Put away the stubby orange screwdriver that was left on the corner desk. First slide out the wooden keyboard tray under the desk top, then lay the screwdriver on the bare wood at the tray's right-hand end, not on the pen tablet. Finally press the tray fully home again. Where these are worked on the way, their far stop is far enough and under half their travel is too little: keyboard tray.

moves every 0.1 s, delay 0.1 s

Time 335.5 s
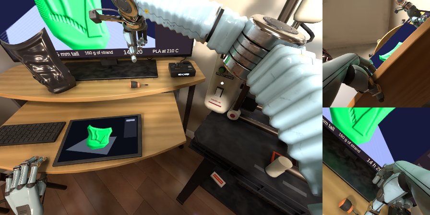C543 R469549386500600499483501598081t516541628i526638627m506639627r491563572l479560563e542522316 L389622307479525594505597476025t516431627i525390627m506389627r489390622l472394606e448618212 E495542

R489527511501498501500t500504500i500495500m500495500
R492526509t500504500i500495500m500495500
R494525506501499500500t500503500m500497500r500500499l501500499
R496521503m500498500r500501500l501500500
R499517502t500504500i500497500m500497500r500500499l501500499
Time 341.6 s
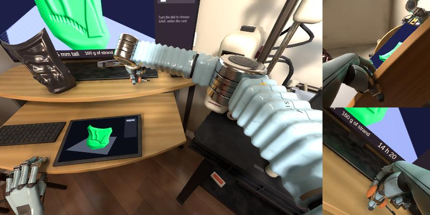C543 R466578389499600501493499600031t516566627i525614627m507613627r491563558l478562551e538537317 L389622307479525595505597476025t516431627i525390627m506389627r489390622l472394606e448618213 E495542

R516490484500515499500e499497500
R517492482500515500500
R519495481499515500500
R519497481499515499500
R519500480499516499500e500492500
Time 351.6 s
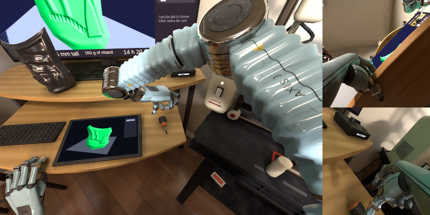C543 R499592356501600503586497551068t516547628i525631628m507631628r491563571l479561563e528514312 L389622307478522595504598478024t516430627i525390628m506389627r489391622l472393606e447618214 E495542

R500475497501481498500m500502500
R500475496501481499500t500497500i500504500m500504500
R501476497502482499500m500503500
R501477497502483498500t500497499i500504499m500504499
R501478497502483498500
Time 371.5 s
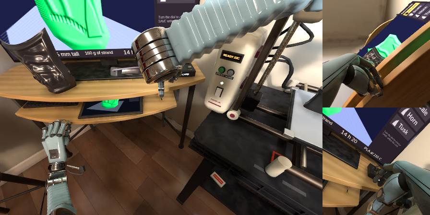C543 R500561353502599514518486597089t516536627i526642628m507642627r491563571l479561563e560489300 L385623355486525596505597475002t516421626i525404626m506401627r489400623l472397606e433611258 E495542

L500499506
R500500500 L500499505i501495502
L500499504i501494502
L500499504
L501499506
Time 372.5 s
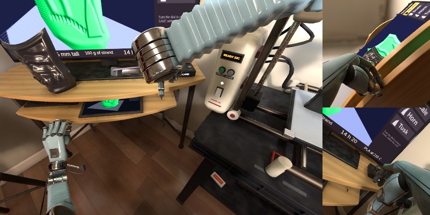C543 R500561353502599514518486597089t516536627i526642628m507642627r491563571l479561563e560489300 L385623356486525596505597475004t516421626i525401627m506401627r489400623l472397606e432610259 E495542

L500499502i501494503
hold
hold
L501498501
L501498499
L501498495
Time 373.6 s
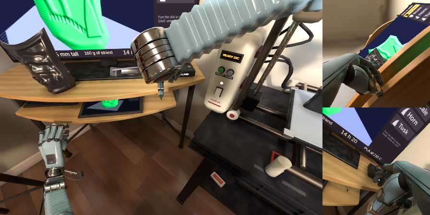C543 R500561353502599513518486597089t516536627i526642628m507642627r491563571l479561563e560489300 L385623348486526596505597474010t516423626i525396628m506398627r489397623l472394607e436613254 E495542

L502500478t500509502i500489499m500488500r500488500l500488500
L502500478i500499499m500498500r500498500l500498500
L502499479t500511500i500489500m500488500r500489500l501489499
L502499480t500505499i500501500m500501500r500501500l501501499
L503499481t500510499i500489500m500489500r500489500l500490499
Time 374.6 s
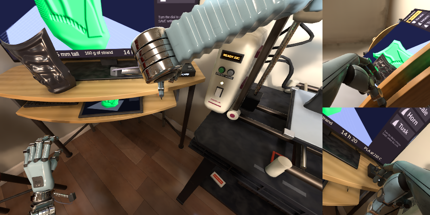C543 R500561353502599513518486597089t516536627i526642628m507642627r491563571l479561563e560489300 L387622328486526596505597475054t516446628i525376628m506375628r489375622l473372606e446618238 E495542

L500500496t500511499r500490500
L500500498l500498500
Ll500499500
Lr500499500
hold
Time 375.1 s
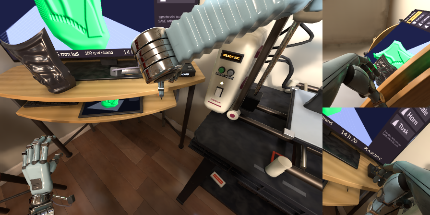C543 R500561353502599514518486597089t516536627i526642628m507642627r491563571l479561563e560489300 L387623326486526596505597475080t516459627i525363628m507363627r489363623l472359606e446618237 E495542

hold
hold
hold
hold
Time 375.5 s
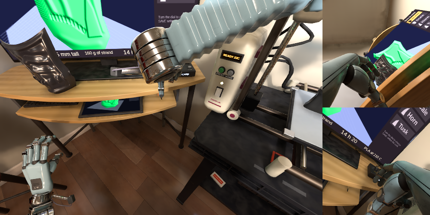C543 R500561353502599514518486597089t516536627i526642628m507642627r491563571l479561563e560489300 L387622326486526596505597475080t516459627i525363628m507363627r489362623l472359606e446618237 E495542

hold
L500500500
done
